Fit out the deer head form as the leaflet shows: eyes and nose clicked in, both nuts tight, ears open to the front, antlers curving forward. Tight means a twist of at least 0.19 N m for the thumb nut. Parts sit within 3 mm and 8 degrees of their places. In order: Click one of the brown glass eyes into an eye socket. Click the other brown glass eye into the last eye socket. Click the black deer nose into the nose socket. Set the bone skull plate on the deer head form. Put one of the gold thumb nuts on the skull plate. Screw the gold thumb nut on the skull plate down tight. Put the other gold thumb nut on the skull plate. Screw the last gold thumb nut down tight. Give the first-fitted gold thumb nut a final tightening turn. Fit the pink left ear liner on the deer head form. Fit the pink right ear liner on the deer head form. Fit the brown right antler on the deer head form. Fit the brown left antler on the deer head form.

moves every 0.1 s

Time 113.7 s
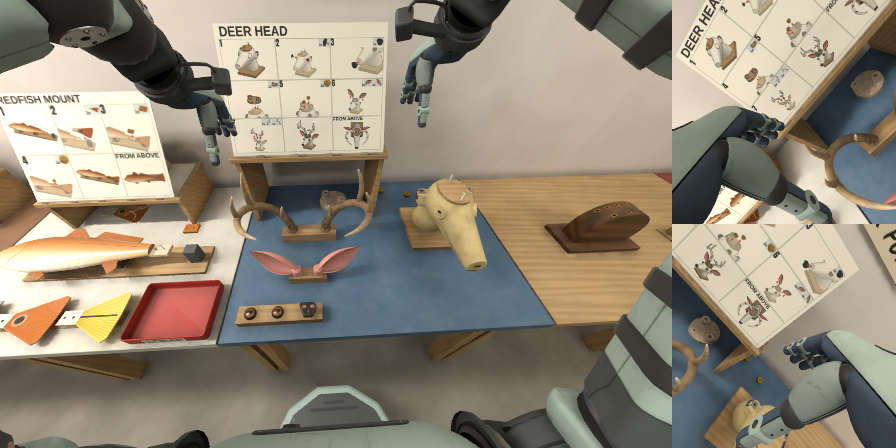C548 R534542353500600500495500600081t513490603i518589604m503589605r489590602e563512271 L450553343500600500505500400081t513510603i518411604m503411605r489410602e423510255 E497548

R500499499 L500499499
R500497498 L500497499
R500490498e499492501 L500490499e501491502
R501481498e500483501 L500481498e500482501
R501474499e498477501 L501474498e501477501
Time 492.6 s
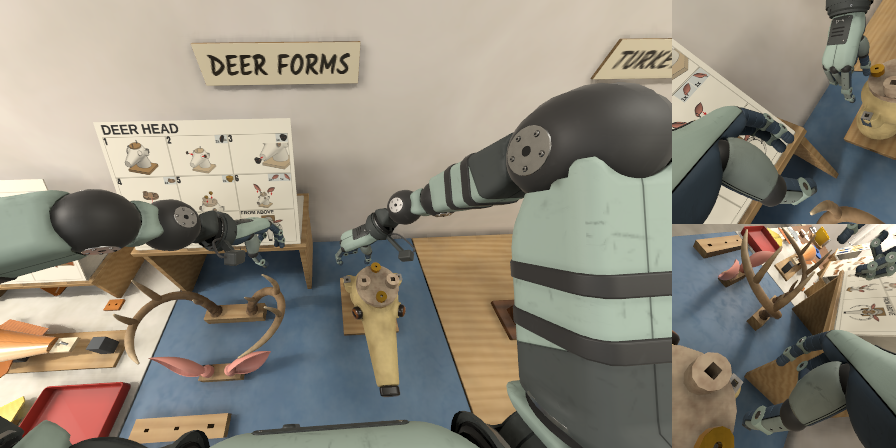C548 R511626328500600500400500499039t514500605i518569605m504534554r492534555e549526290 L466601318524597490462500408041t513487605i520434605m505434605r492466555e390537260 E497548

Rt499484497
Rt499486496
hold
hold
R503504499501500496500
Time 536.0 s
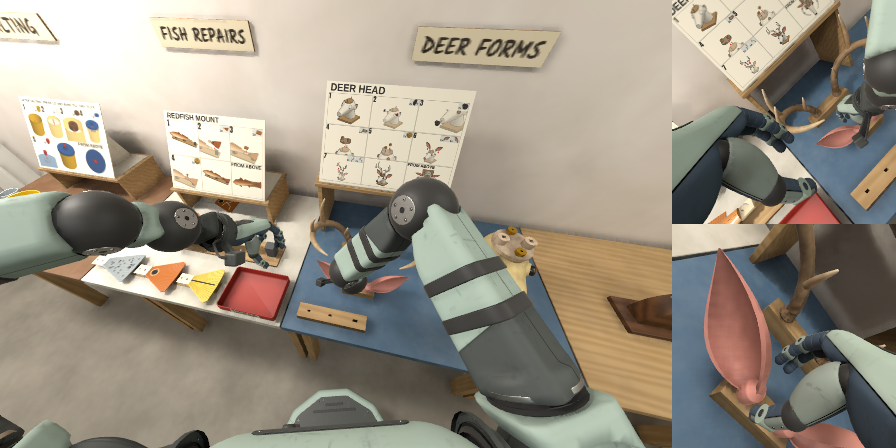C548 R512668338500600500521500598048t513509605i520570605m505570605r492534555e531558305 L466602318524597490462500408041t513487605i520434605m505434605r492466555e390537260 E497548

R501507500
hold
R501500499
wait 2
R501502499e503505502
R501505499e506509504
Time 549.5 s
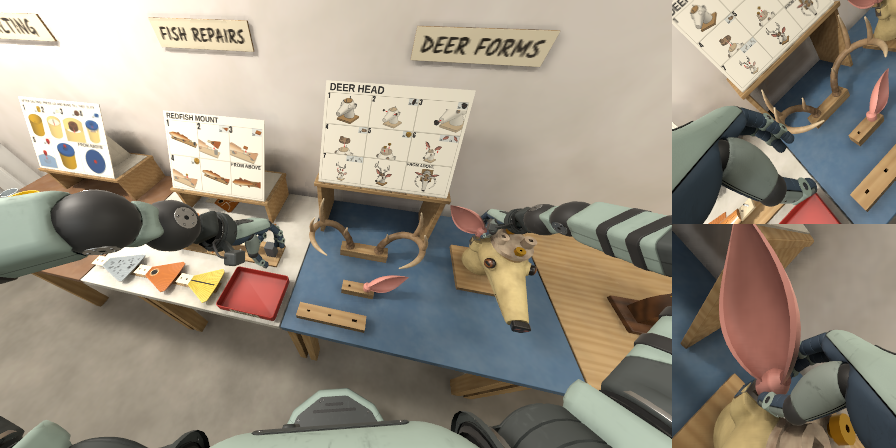C548 R615638361493600505517496599019t513523604i520555605m505554604r492536547e611553274 L465602318524597490462500408041t513487605i520434605m505434605r492466555e390537260 E497548

R500503498
hold
hold
hold
R499500498t502529488i498483494m499486494
R498501498t503531486i498482493m499485493
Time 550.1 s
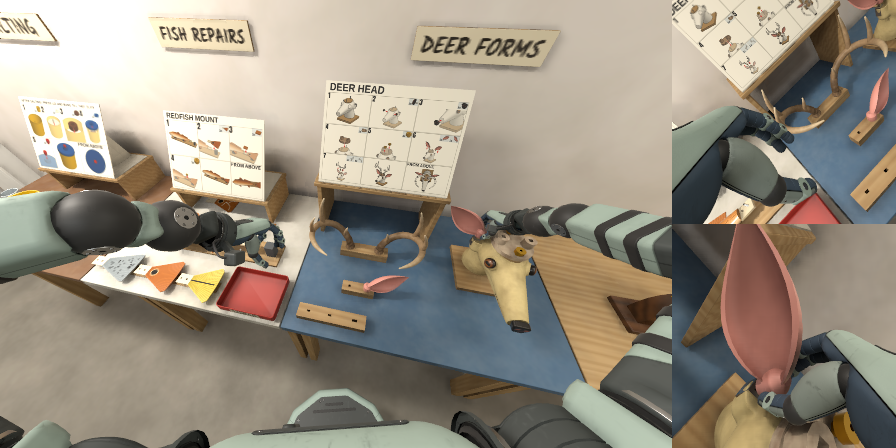C548 R615639361493600505517496599018t512523604i521555605m504554604r492536547e611553274 L465602318524597490462500408041t513487605i520434605m505434605r492466555e390537260 E497548

R498502498t503532486
R499503498
R499503499
R499504499
R499504499
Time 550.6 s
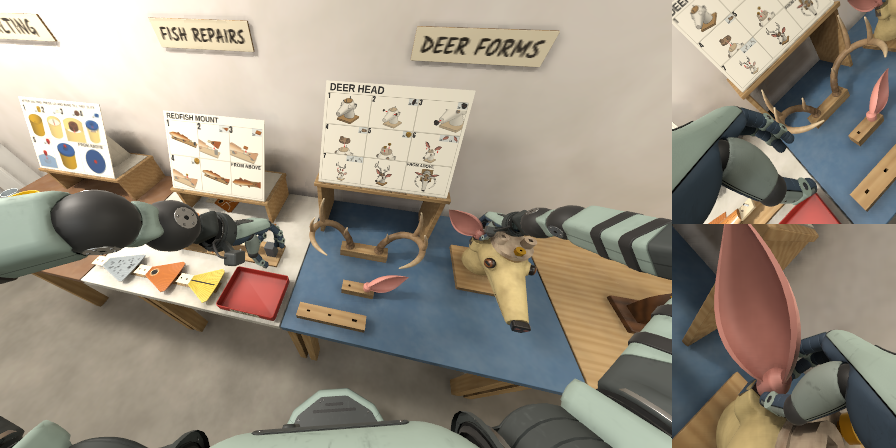C548 R615641362493600505517496599017t511524604i522554605m503554604r492536547e611554275 L465602318524597490462500408041t513487605i520434605m505434605r492466555e390537260 E497548

R499504498
R499503498
R499503498
Rt506530487i495481493m502484493
hold
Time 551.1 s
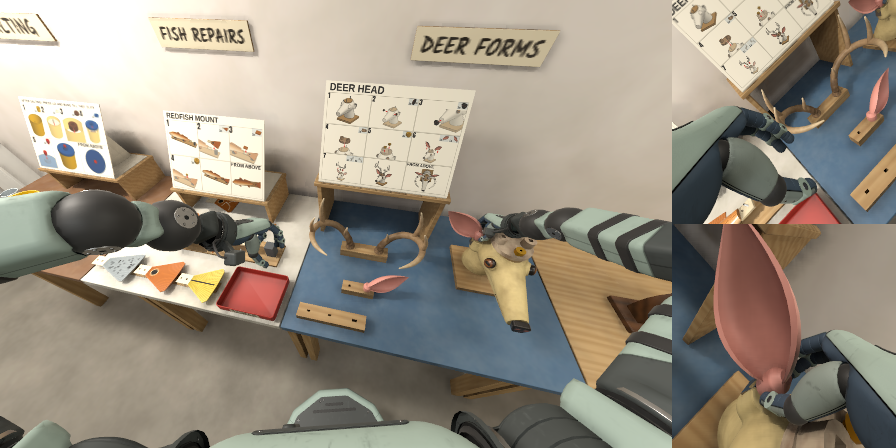C548 R615642361493600505517496599018t512524604i522555605m504554605r492536547e611555275 L465602318524597490462500408041t513487605i520434605m505434605r492466555e390537260 E497548

hold
hold
hold
R497501498
R497502498
R498503498
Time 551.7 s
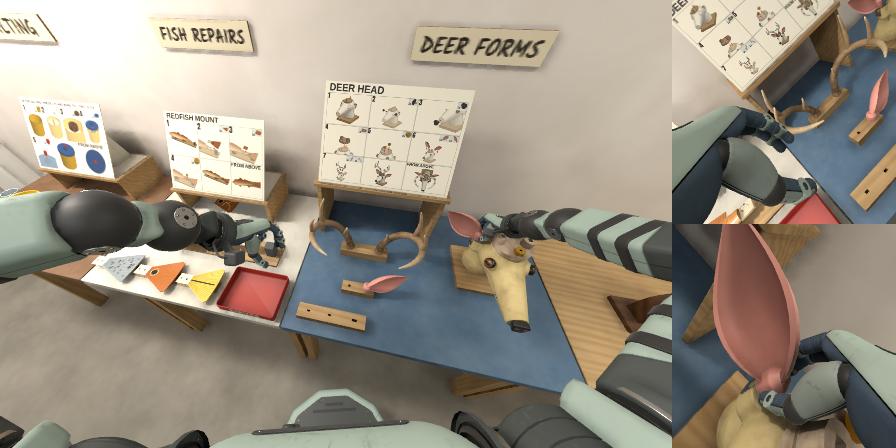C548 R615642362493600505517496598018t513524604i522555606m506555605r492536547e611555276 L465602318524597490462500408041t513487605i520434605m505434605r492466555e389537260 E497548

hold
hold
hold
R498503498499502501500
R498503498499504501500
R498502498499505500500t506531486i495480491
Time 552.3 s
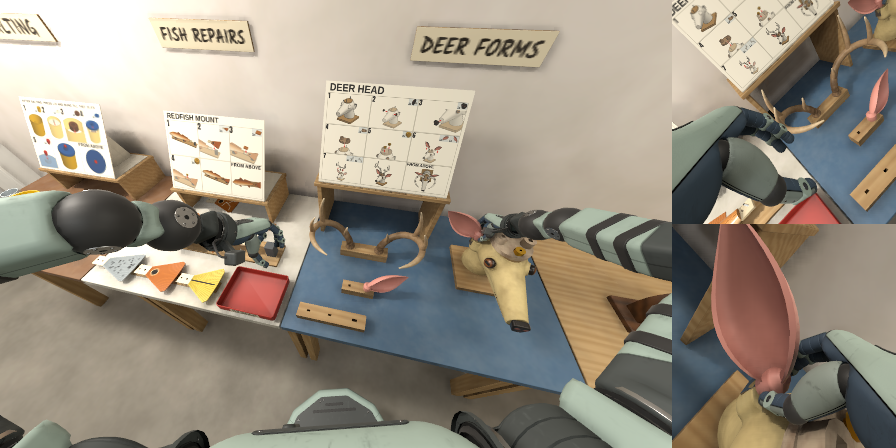C548 R615642362493600506520496598018t512524604i522555606m506555605r492536547e611555276 L465602318524597490462500408041t513487605i520434605m505434605r492466555e390537260 E497548

R498502498499505500500
R499502498500504500500
R499502498500503500500
hold
hold
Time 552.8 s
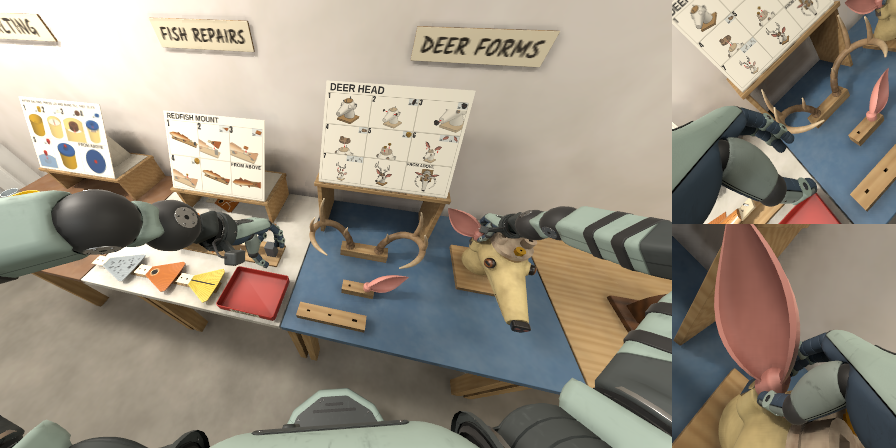C548 R615642362494600506526496597019t513523604i519555605m506554605r492536546e611555277 L465602318524597490462500408041t513487605i520434605m505434605r492466555e390537260 E497548

hold
R499503498
R499504498
R499505498
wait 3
R499503498t504525491i499484495m498488494
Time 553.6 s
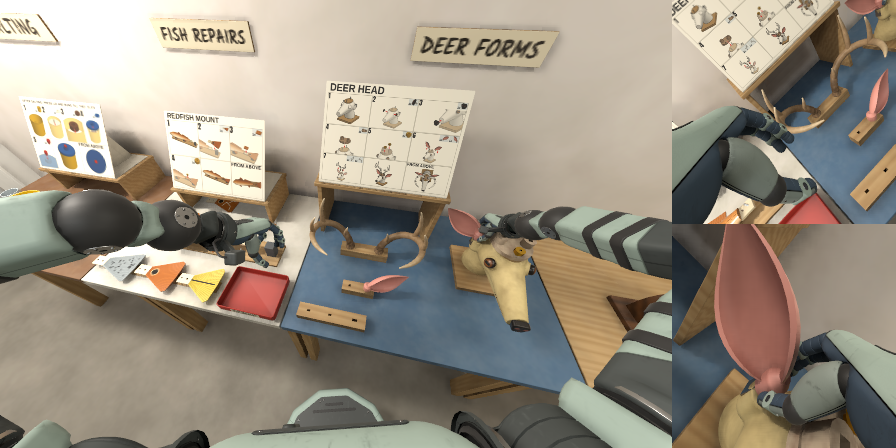C548 R615642362494600506526496597019t513523604i519555605m506554605r492536546e611555277 L466602318524597491462500408041t513487605i520434605m505434605r492466555e390537260 E497548

R499501498t504520494i500487496m499490496
R499500498t503516496i500489497m499492497
R499499498t503513497i499490497m500494498
R499498497t502511497i498492497m500496498
R499497497t502510497
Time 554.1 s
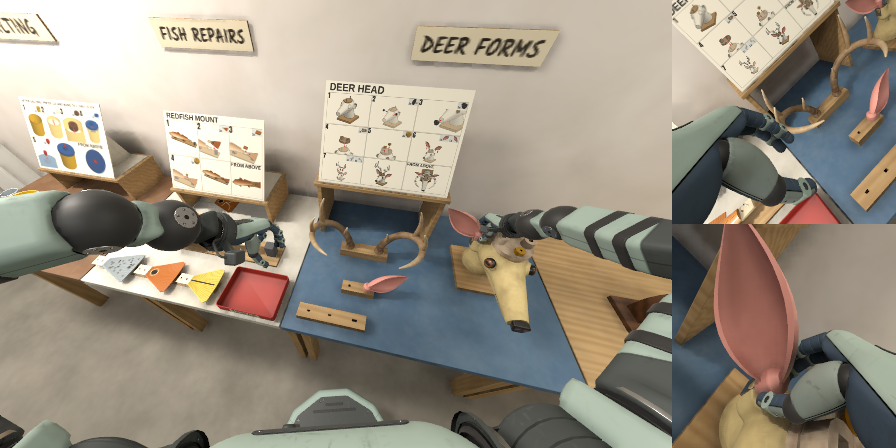C548 R615642361494600505526496597019t514522605i521555605m505553605r492536546e611554276 L465602318524597490462500408041t513487605i520434605m505434605r492466555e390537260 E497548

R499496497t501509498i498493498m500497499
R499495498t501508498
Rm500497499
Rt501507499
Ri499493499
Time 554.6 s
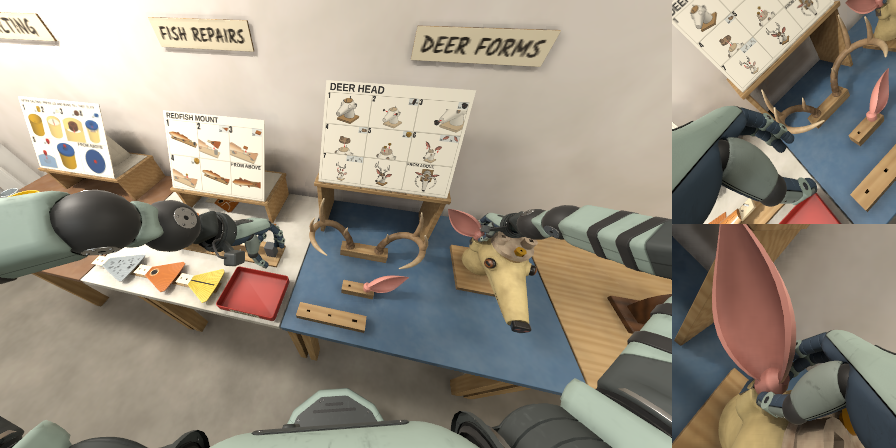C548 R615641361494600505526496597020t514522605i521556605m504554605r492536546e611554275 L465602318524597490462500408041t513487605i520434605m505434605r492466555e390537259 E497548

Rr500500501
R499498498i498493498
R499499498t501507498m500498499
R499501498
R499502498i499493498
R499502498
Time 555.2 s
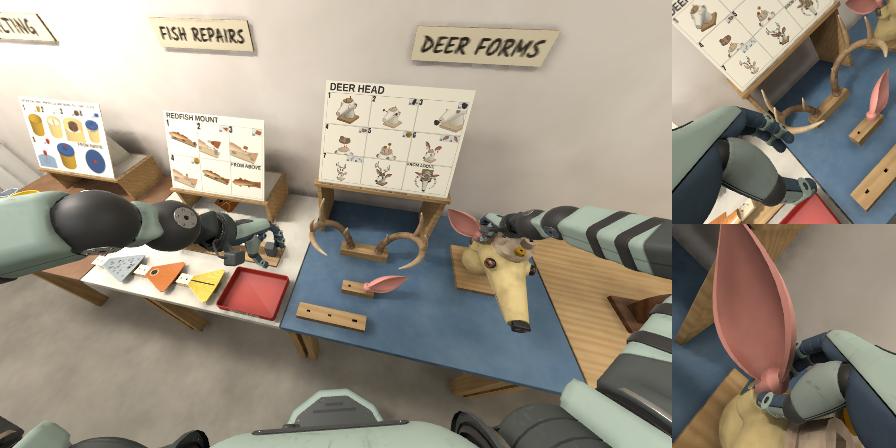C548 R615642361494600506526496597020t513523605i520556606m504554604r492536547e611554275 L465602318524597490462500408041t513487605i520434605m505434605r492466555e390537259 E497548

hold
R499501498
R499501498
Rt500506499
hold
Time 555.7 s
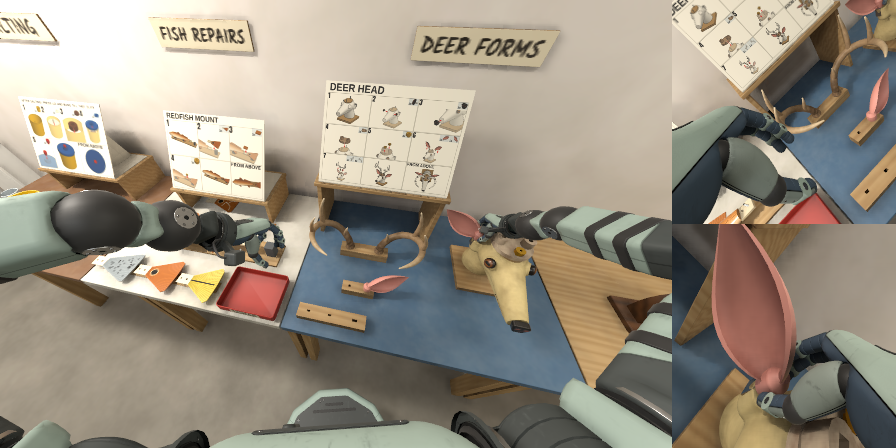C548 R615642361494600506526496597020t513522604i520556605m504554604r492536547e611554276 L465602318524597490462500408041t513487605i520434605m505434605r492466555e390537260 E497548

hold
Rt501503499i499497499m500499499
Rt501500500i500501500m500500501
R500500498m500501500
R500499498t500499500i500501500m500501500
